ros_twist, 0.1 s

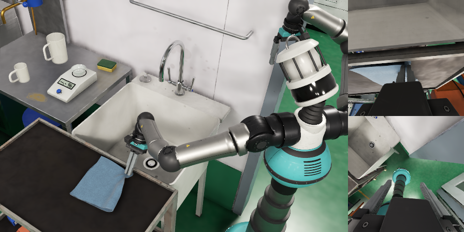R 334 -61 1287, 0 0 -100, 0 -100 0, 80. L 219 585 894, -41 40 -82, -71 -71 0, 5. Camera -708 677 2072, 70 -21 -68, -24 -97 4

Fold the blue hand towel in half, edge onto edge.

right_twist: {linear: {x: 0.000, y: 0.000, z: 0.000}, angular: {x: 0.00, y: 0.00, z: 0.00}}
right_gripper: {position: 0.080}
left_twist: {linear: {x: 0.000, y: 0.000, z: 0.000}, angular: {x: 0.00, y: 0.00, z: 0.00}}
left_gripper: {position: 0.000}
